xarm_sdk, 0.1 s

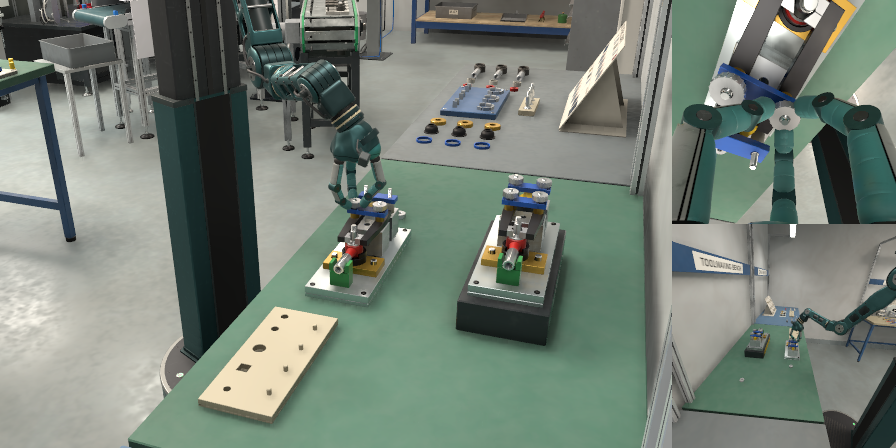R 565 -118 127, -2 0 -100, -91 -41 1, 20, tips 0 -18 151, 16 9 151, -16 9 152. Base. Camera 1481 -1061 699, -65 63 -43, 70 71 -2
arm.set_servo_cartesian([565.4, -118.0, 126.5, 179.2, 0.4, -65.9])
arm.set_gripper_position(117)
arm.move_thumb(0.0, -17.8, 151.1)
arm.move_index(16.3, 9.4, 151.3)
arm.move_middle(-16.3, 9.4, 151.8)
base.move(0.0, 0.0, 0.0)

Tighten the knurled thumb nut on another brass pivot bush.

arm.set_servo_cartesian([564.3, -118.1, 126.4, 180.2, -0.1, -89.9])
arm.set_gripper_position(31)
arm.move_thumb(0.0, -5.2, 145.4)
arm.move_index(-3.3, 0.7, 139.8)
arm.move_middle(3.9, 0.3, 140.7)
base.move(0.1, 0.0, 0.0)
